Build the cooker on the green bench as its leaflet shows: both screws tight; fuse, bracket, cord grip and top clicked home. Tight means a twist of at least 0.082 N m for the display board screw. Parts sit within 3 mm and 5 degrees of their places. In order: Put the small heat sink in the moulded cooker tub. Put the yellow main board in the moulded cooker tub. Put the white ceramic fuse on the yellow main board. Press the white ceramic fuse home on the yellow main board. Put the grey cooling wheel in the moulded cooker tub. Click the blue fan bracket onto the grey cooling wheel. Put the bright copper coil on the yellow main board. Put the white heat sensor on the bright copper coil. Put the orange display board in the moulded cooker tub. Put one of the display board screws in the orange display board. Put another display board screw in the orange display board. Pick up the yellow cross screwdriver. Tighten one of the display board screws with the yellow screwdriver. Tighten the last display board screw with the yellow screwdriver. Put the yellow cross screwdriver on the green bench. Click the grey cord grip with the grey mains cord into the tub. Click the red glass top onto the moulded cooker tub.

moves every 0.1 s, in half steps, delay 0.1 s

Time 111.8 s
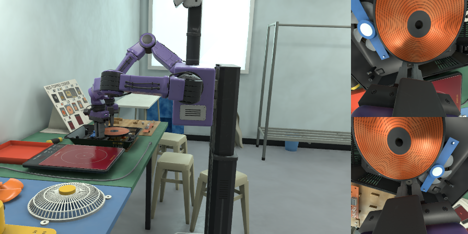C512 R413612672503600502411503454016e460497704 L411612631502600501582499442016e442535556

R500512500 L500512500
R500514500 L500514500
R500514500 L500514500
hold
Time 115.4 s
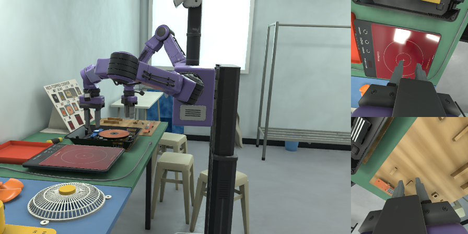C512 R434606718503600499429502570032e483484715 L415586582500600501600500490034e460517514

R554500622503590501504 L508484418497474499507
R555500619503586501500 L505490443497482499500
R551502612503580501500 L504494465497488499500
R543506593502566499500 L501498483
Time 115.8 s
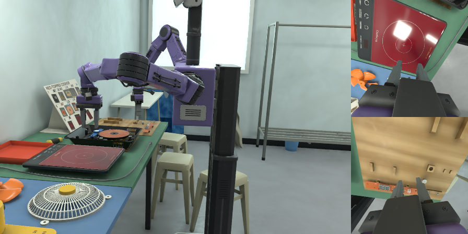C512 R444606740501600499477501597036e489483719 L416583568500600500600500505041e469516504

R532514572502552499503
R519530542502532499500
R509542523502516499500 L499500498
R504540507
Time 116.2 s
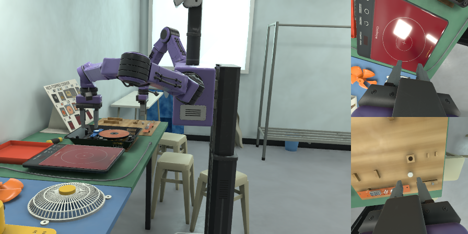C512 R450610752501600499507501600039e489485722 L416583567500600499600500507041e470516503

R501528502
R500514500501500502500
R501506497501500502504
R501502497
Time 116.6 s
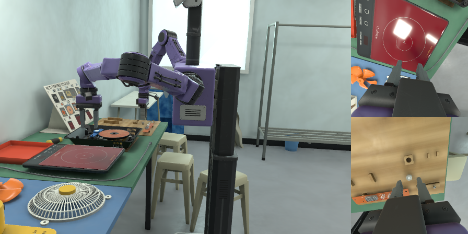C512 R450615752501600499508501600039e486489724 L416583567500600499600500507041e470516503

hold
R500500500500500500497
hold
hold
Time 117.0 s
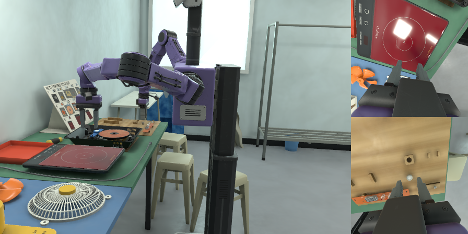C512 R450615752501600499508501600040e486489724 L416583567500600499600500507041e470516503

hold
hold
R497514499500500500491
R496526500500500500490
R496534500
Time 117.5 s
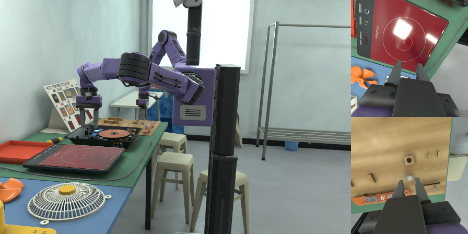C512 R450616752501600499508501600030e486489725 L416583567500600499600500507041e470516503

R497532502
R499524503
R501516502
hold
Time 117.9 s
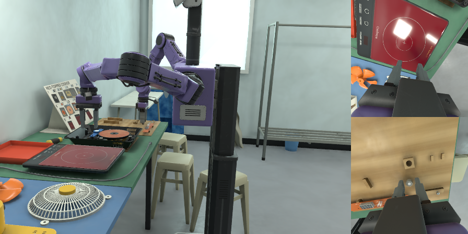C512 R449622752501600499508501600030e483493727 L416583567500600499600500507041e470516503

hold
hold
R500500500500500500470
hold
hold
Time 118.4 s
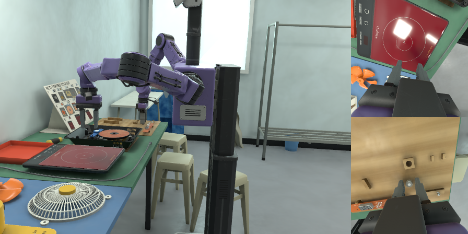C512 R449622752501600499508501600030e483494727 L416583567500600499600500507041e470516503

hold
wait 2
R501474497
R500448496
R497428483
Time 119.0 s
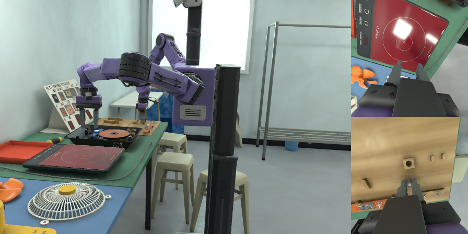C512 R449621752501600499508501600017e483493727 L416583567500600499600500507041e470516503

R493426466
R487440440
R481460416
R475480395
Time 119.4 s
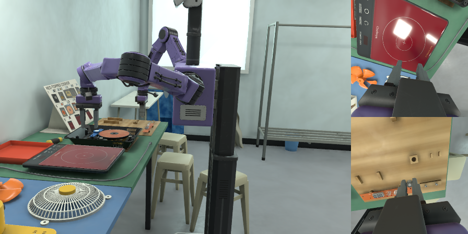C512 R448609747501600500508500600017e487484719 L416583567500600499600500507041e470516503

R471492384
R471496377
R472498374
R472498374
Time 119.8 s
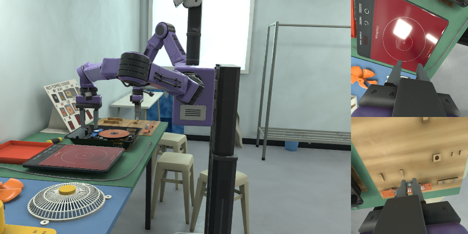C512 R443606727501600500508500600017e483479707 L416583567500600499600500507041e470516503

R470500375
R468500376
R468500376
R469500378
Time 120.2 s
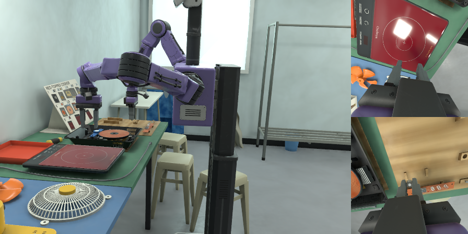C512 R438606704501600500508500600017e477477693 L416583567500600499600500507041e470516503

R470500380
R470502380
R470502375
R469500373
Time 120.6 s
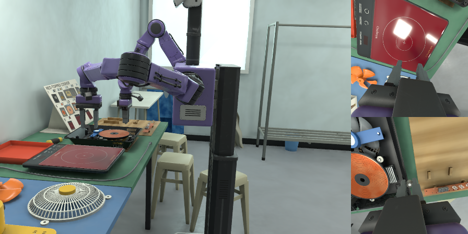C512 R432606683501600500508500600017e474478679 L416583567500600499600500507041e470516503

R471498377
R471498389
R473500404
R478502427
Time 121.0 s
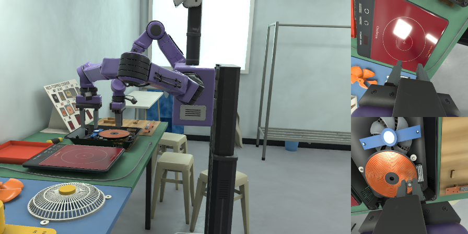C512 R427606661501600500508500600017e472480666 L416583567500600499600500507041e470516503

R486506450498498501500
R492510472
R498514489
hold
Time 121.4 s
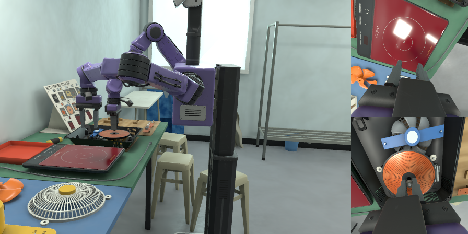C512 R424607650501600500507500600017e471483660 L416583567500600499600500507041e470516503

hold
R498502501
hold
hold
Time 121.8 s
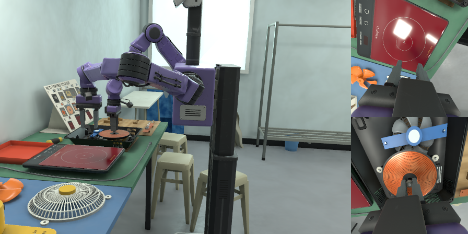C512 R424608650501600499507500600017e470484660 L416583567500600499600500507041e470516503

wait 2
R501504502
R501508502
R501512502
R501512502
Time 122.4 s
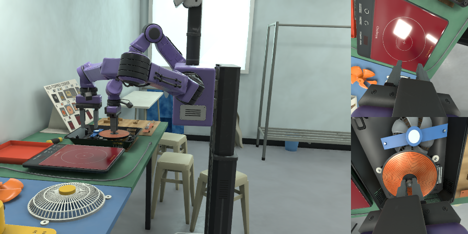C512 R424609650501600499507501600017e470484660 L416583567500600499600500507041e470516503

R500512500
R500512500
R500510500
hold
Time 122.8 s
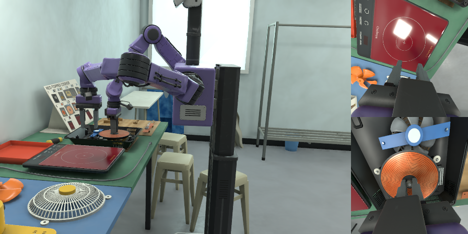C512 R424611650501600499507500600017e468485660 L416583567500600499600500507041e470516503

hold
R500500500499500498515
R500500500499502498509
hold
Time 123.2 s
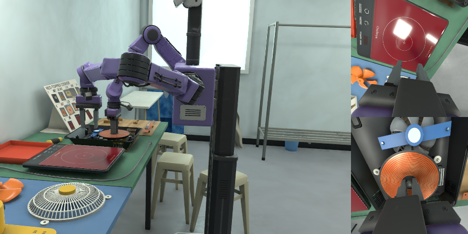C512 R424612650501600499507501600025e468486660 L416583567500600499600500507041e470516503

R500500500500500500500
hold
hold
R503482505
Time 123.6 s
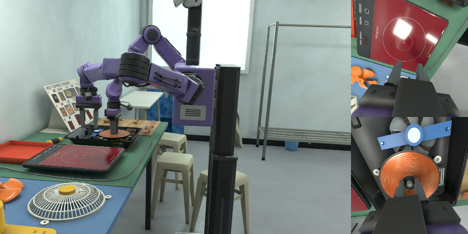C512 R424612650502600499508501600026e468486660 L416583567500600499600500507041e470516503

R507466512
R517464532
R530476552
R542490580
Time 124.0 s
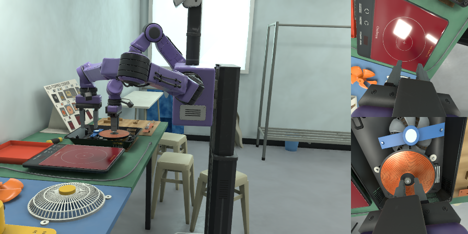C512 R425608652501600499508501600026e471482662 L416583567500600499600500507041e470516503

R552498599500500500504
R558500610
R559498611500500500505
R562498612
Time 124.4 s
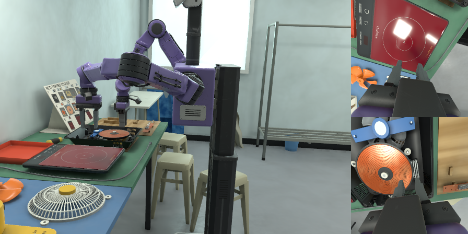C512 R434606669501600499508501600030e475478672 L416583567500600499600500507041e470516503

R565500613502502499505
R565500613
R564498611503500501505
R562498608
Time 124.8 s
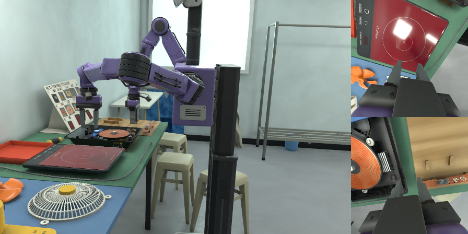C512 R445606689501600498508502600040e480474686 L416583567500600499600500507041e470516503

R559500602502500499505
R550506589
R538514573502500499505
R523528549
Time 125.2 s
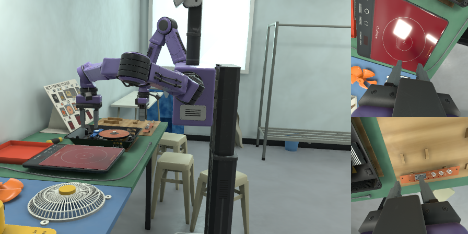C512 R456606707501600498508502600050e487473697 L416583567500600499600500507041e470516503

R512538528503500501503
R505536511
R502528503
hold
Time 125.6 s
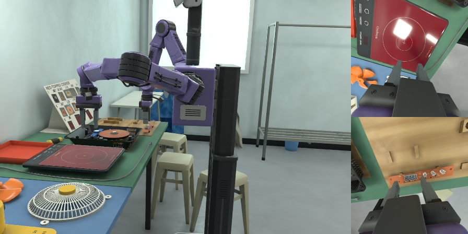C512 R459612713501600499508501600058e484477703 L416583567500600499600500507041e470516503

R501506502
R501502502
hold
hold
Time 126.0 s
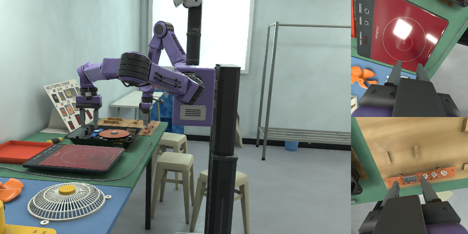C512 R459614713501600499508501600058e482478704 L416583567500600499600500507041e470516503

hold
R499510503502500499490
R499520506
R499528506
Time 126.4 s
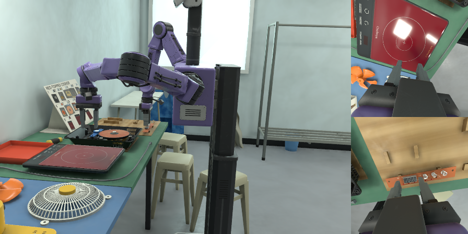C512 R459615714501600500508500600048e481479704 L416583567500600499600500507041e470516503

R499526503
R500522500
R502516499
hold
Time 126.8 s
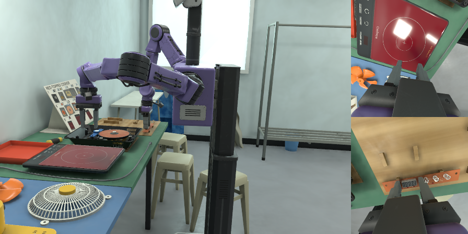C512 R459619714501600500508500600048e476482705 L416583567500600499600500507041e470516503

R500504500
hold
R500500500500500500460
R500500500500500500460
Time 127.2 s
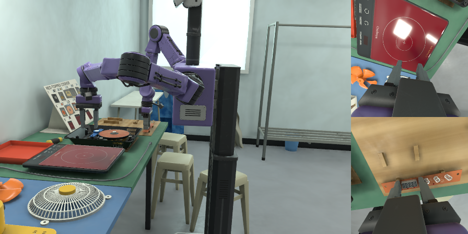C512 R459621714501600500508500600048e475483706 L416583567500600499600500507041e470516503

R500500500500500500461
hold
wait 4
R500474500
R498450497
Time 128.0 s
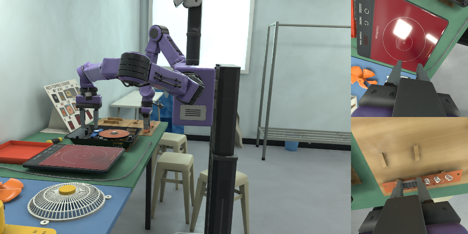C512 R459621714501600500508500600038e475483706 L416583567500600499600500507041e470516503

R485432488
R474432476
R448448457
R428466441
